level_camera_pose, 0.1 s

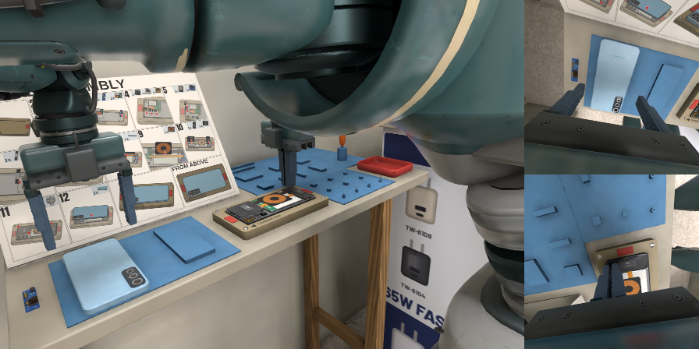R 39 233 660, 0 100 0, 61 0 -79, 3. L -244 197 414, 0 100 0, 80 0 61, 92. Base. Camera 271, -2 31 95, 100 6 0
R510558415500600500561500421003 L439549354500600500580500561092 B500500500

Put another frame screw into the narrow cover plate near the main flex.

R509558415500600500561500421000
